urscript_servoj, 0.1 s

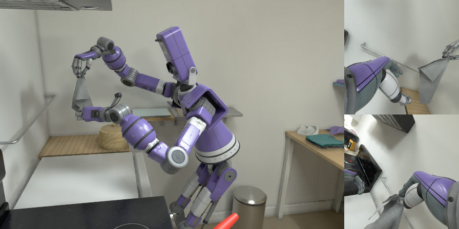R joints 126 29 -53 79 75 -77 16, 609 -62 496, 32 21 -93, 77 51 38, 0, tips 14 39 124, 20 51 126, 9 51 127, -12 46 119. L joints 70 42 -22 108 77 -53 63, 567 93 346, 8 -93 -35, -99 -5 -10, 66, tips 15 -6 125, 21 -87 125, 4 -87 125, -13 -88 122. Torso joints 447. Base. Camera 534 1388 724, -25 -92 -29, -97 26 2
servoj([2.1975, 0.5058, -0.9256, 1.3868, 1.3043, -1.3452, 0.2827]) # right
rq_move(255) # right
set_thumb([0.014, 0.039, 0.124]) # right
set_index([0.020, 0.051, 0.126]) # right
set_middle([0.009, 0.051, 0.127]) # right
set_ring([-0.012, 0.046, 0.119]) # right
servoj([1.2256, 0.7400, -0.3771, 1.8918, 1.3430, -0.9224, 1.0993]) # left
rq_move(81) # left
set_thumb([0.015, -0.006, 0.125]) # left
set_index([0.021, -0.087, 0.125]) # left
set_middle([0.004, -0.087, 0.125]) # left
set_ring([-0.013, -0.088, 0.122]) # left
set_torso([0.447])
set_base([0.000, 0.000, 0.0000])

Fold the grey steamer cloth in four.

servoj([2.2165, 0.4874, -0.9564, 1.3877, 1.2293, -1.3584, 0.3771]) # right
set_thumb([0.019, 0.071, 0.108]) # right
set_index([0.019, 0.031, 0.116]) # right
set_middle([0.005, 0.039, 0.120]) # right
servoj([1.1305, 0.7387, -0.3547, 1.9786, 1.1906, -0.8394, 1.2265]) # left
rq_move(65) # left
set_thumb([0.015, -0.003, 0.125]) # left
set_index([0.021, -0.090, 0.125]) # left
set_middle([0.004, -0.090, 0.125]) # left
set_ring([-0.013, -0.091, 0.122]) # left
set_base([0.000, 0.000, -0.0002])
